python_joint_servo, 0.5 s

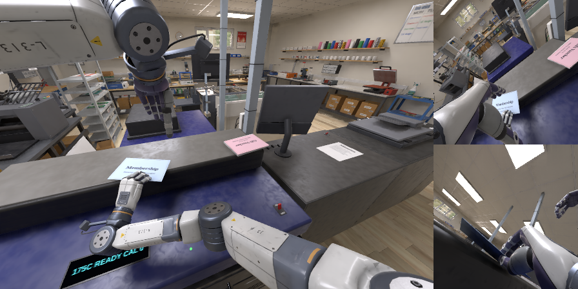R joints 59 -16 -91 57 -46 -102 96, 643 113 17, 86 -39 -33, 30 -13 94, 0, tips 16 39 123, 20 52 125, 4 52 125, -13 49 122, -28 50 109. L joints 132 14 -95 89 -85 86 -105, 520 -29 287, 0 0 -100, -100 0 0, 96, tips 15 12 123, 21 -106 124, 4 -106 125, -13 -107 122, -28 -104 102. Torso joints 920. Base. Head -20 32. Camera 134 -30 445, 80 -29 -53, -34 -94 0
right.servo_j([1.025, -0.286, -1.585, 0.988, -0.803, -1.788, 1.671])
right.gripper.move(0.000)
right.move_thumb(0.016, 0.039, 0.123)
right.move_index(0.020, 0.052, 0.125)
right.move_middle(0.004, 0.052, 0.125)
right.move_ring(-0.013, 0.049, 0.122)
right.move_little(-0.028, 0.050, 0.109)
left.servo_j([2.306, 0.244, -1.663, 1.551, -1.483, 1.501, -1.840])
left.gripper.move(0.096)
left.move_thumb(0.015, 0.012, 0.123)
left.move_index(0.021, -0.106, 0.124)
left.move_middle(0.004, -0.106, 0.125)
left.move_ring(-0.013, -0.107, 0.122)
left.move_little(-0.028, -0.104, 0.102)
torso.move(0.920)
base.move(0.000, 0.000, 0.000)
head.move(-0.349, 0.557)

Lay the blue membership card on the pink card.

right.servo_j([1.059, -0.267, -1.563, 1.059, -0.804, -1.804, 1.613])
right.move_thumb(0.017, 0.052, 0.119)
right.move_index(0.020, 0.047, 0.123)
right.move_middle(0.004, 0.050, 0.123)
right.move_ring(-0.013, 0.048, 0.121)
head.move(-0.352, 0.556)
